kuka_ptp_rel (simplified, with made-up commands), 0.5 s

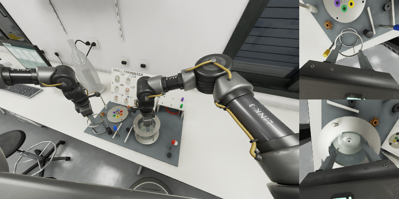R joints 97 -10 -111 89 -67 7 -95, 450 59 135, 0 1 -100, 97 26 0, 82. L joints 111 55 -128 114 -67 3 -86, 451 401 162, 0 0 -100, -79 -61 0, 56. Torso joints 885. Base. Camera 131 8 682, 69 7 -72, 10 -99 0

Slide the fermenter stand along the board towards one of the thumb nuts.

R: PTP_REL {A1 0.00, A2 0.15, A3 -0.03, A4 0.08, A5 0.05, A6 -0.06, A7 0.00}
R: GRIP(72.3)
L: PTP_REL {A1 -0.02, A2 -0.21, A3 0.04, A4 -0.07, A5 -0.03, A6 0.07, A7 0.14}
